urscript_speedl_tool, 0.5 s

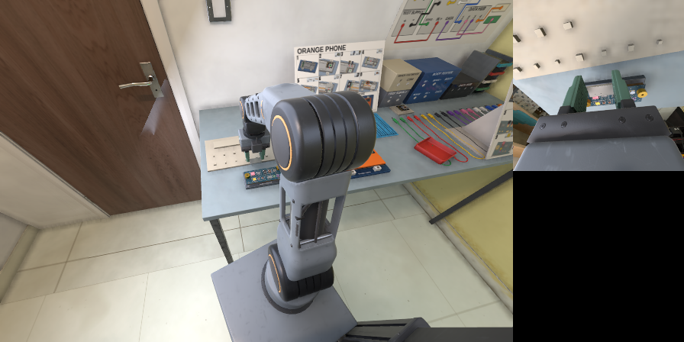R -8 487 476, 0 100 1, 98 0 22, 41. Base. Head -27 51. Camera 545, 0 77 64, 100 0 0

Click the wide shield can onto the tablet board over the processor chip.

speedl(in_tool([-0.063, -0.012, 0.010, 0.00, 0.00, 0.00]), a=5)
rq_move(154)
set_base([0.000, 0.000, 0.000])
set_head([0.00, 0.00])
